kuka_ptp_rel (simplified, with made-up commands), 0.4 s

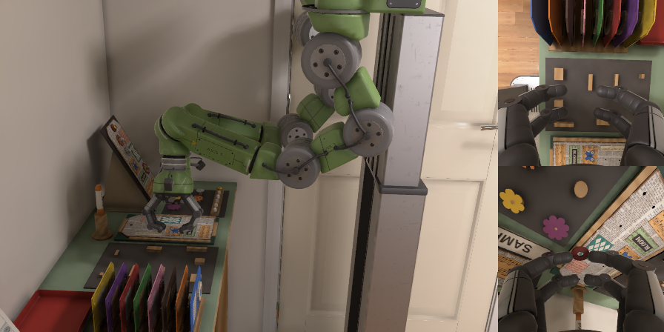R joints -9 -21 49 78 44 -109 -84, 488 -95 48, 24 19 -95, -63 78 0, 19, tips 18 -18 130, 18 17 131, -18 11 128, -18 -11 129. L joints -15 -32 76 63 106 142 -47, 425 185 105, 0 31 -95, 100 0 0, 37, tips 18 27 130, 18 -26 131, -18 -26 131, -18 26 131. Torso joints 732. Base. Camera 214 1317 727, 3 -93 -37, -100 -4 2

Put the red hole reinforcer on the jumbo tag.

R: PTP_REL {A1 -5.03, A2 18.08, A3 -5.86, A4 -15.41, A5 -3.78, A6 5.14, A7 1.45}
R: GRIP(4.5)
L: PTP_REL {A1 -0.06, A2 -0.26, A3 0.12, A4 0.20, A5 -0.06, A6 0.05, A7 0.02}
L: GRIP(36.9)
